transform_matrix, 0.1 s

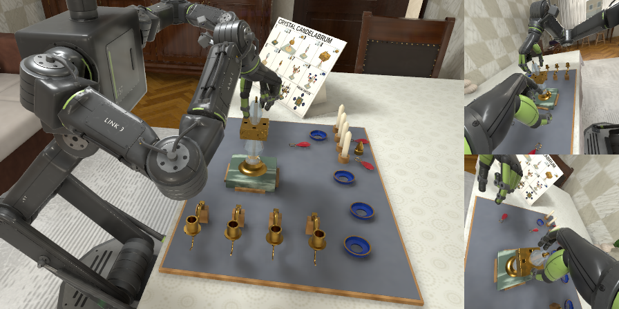R 429 -3 220, 0 0 -100, 58 81 0, 53, tips 15 13 124, 24 80 126, 6 81 125, -10 40 66, -21 39 60. L 324 173 208, -17 -50 -85, -54 77 -34, 32, tips 15 -15 124, 15 -79 126, 7 -44 74, -10 -41 66, -21 -39 60. Base. Camera 475 -827 616, -11 83 -54, 99 13 1
right matrix: -0.815 0.580 -0.001 0.429 0.580 0.815 0.003 -0.003 0.002 0.002 -1.000 0.220; gripper: 0.053; thumb: 0.015 0.013 0.124; index: 0.024 0.080 0.126; middle: 0.006 0.081 0.125; ring: -0.010 0.040 0.066; little: -0.021 0.039 0.060
left matrix: -0.826 -0.538 -0.169 0.324 -0.400 0.770 -0.497 0.173 0.397 -0.343 -0.851 0.208; gripper: 0.032; thumb: 0.015 -0.015 0.124; index: 0.015 -0.079 0.126; middle: 0.007 -0.044 0.074; ring: -0.010 -0.041 0.066; little: -0.021 -0.039 0.060
base: 0.000 0.000 0.000

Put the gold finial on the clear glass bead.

right matrix: -0.820 0.573 -0.012 0.429 0.573 0.820 0.009 -0.008 0.015 0.001 -1.000 0.245; thumb: 0.015 0.012 0.124; middle: 0.006 0.080 0.125; ring: -0.010 0.040 0.065
left matrix: -0.826 -0.538 -0.168 0.324 -0.400 0.770 -0.496 0.173 0.396 -0.343 -0.852 0.208; ring: -0.010 -0.041 0.065; little: -0.021 -0.039 0.059
